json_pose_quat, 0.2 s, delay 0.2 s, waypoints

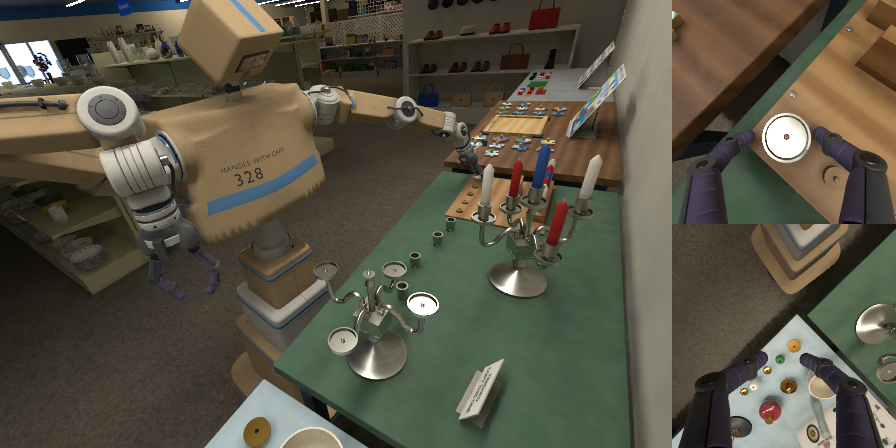R 288 -324 262, 0 0 -100, 62 78 0, 36, tips 0 -27 146, 0 26 146. L 316 849 17, 31 39 -86, 79 -62 0, 67, tips 0 42 146, 0 -42 146. Base. Camera 803 -426 637, -63 57 -53, 72 69 -12
{"right": {"position": [0.288, -0.324, 0.262], "rotation": [0.002, 0.330, 0.944, 0.001], "gripper": 0.036, "thumb": [0.000, -0.027, 0.146], "index": [0.000, 0.026, 0.146]}, "left": {"position": [0.316, 0.849, 0.017], "rotation": [0.113, -0.869, -0.421, -0.235], "gripper": 0.067, "thumb": [0.000, 0.042, 0.146], "index": [0.000, -0.042, 0.146]}, "base": [0.000, 0.000, 0.000]}

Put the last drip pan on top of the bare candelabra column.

{"right": {"position": [0.288, -0.325, 0.262], "rotation": [0.000, 0.331, 0.943, 0.001], "index": [0.000, 0.027, 0.146]}, "left": {"position": [0.316, 0.847, 0.018], "rotation": [0.113, -0.869, -0.421, -0.234], "gripper": 0.062, "thumb": [0.000, 0.038, 0.146], "index": [0.000, -0.037, 0.146]}}
